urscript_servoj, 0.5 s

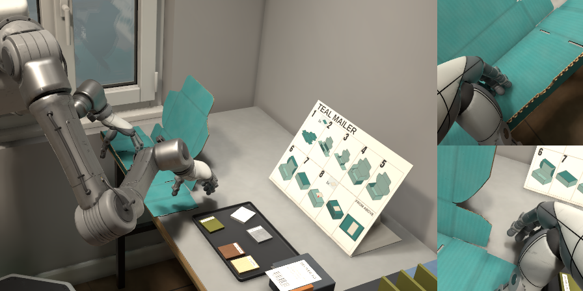R joints 1 47 -38 117 13 -52 73, 506 -255 794, 4 37 -93, 98 -19 -4, 84, tips 10 1 134, 25 101 136, 7 101 135, -11 102 131. L joints 7 23 -52 116 5 -71 38, 442 51 764, -10 -6 -99, -91 42 7, 96, tips 9 6 134, 25 -108 135, 6 -104 136, -11 -107 131. Torso joints 791. Base. Camera -361 -1423 1775, 55 67 -50, 80 -60 8
servoj([0.0233, 0.8134, -0.6591, 2.0446, 0.2226, -0.9093, 1.2668]) # right
rq_move(49) # right
set_thumb([0.010, 0.001, 0.134]) # right
set_index([0.025, 0.101, 0.136]) # right
set_middle([0.007, 0.101, 0.135]) # right
set_ring([-0.011, 0.102, 0.131]) # right
servoj([0.1302, 0.4058, -0.9071, 2.0213, 0.0901, -1.2380, 0.6575]) # left
rq_move(20) # left
set_thumb([0.009, 0.006, 0.134]) # left
set_index([0.025, -0.108, 0.135]) # left
set_middle([0.006, -0.104, 0.136]) # left
set_ring([-0.011, -0.107, 0.131]) # left
set_torso([0.791])
set_base([0.000, 0.000, 0.0000])

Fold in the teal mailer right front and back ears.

servoj([0.1203, 0.8112, -0.7268, 1.9948, 0.3010, -0.8817, 1.1788]) # right
rq_move(50) # right
set_thumb([0.011, 0.001, 0.134]) # right
set_index([0.025, 0.100, 0.136]) # right
set_middle([0.006, 0.101, 0.135]) # right
servoj([0.1485, 0.3997, -0.9062, 1.9839, 0.1496, -1.2656, 0.6529]) # left
rq_move(6) # left
set_thumb([0.009, 0.004, 0.134]) # left
set_index([0.025, -0.107, 0.135]) # left
set_middle([0.006, -0.119, 0.136]) # left
set_torso([0.790])
set_base([0.000, 0.000, 0.0002])
